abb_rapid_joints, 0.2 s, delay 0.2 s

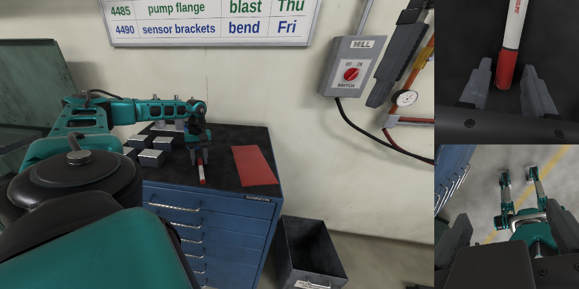R joints 143 0 -101 73 -37 97 -109, 340 66 359, 0 0 -100, 0 -100 0, 94. L joints 78 93 -87 90 -83 83 -119, 333 542 15, -5 -11 -99, -90 43 0, 38. Torso joints 199. Camera 92 74 403, 49 70 -51, 82 -57 0
T_ROB_R: MoveAbsJ [143.0,-0.2,-100.6,72.6,-36.6,97.3,-108.7], vmax, fine, tool0;
T_ROB_R: g_MoveTo 94.0;
T_ROB_L: MoveAbsJ [77.5,92.7,-87.5,89.8,-83.1,83.4,-119.1], vmax, fine, tool0;
T_ROB_L: g_MoveTo 37.9;
Set_torso [199.0];

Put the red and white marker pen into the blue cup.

T_ROB_R: MoveAbsJ [142.9,-0.5,-100.7,72.3,-36.6,97.4,-108.8], vmax, fine, tool0;
T_ROB_L: MoveAbsJ [76.9,92.4,-87.9,89.4,-83.1,82.3,-119.3], vmax, fine, tool0;
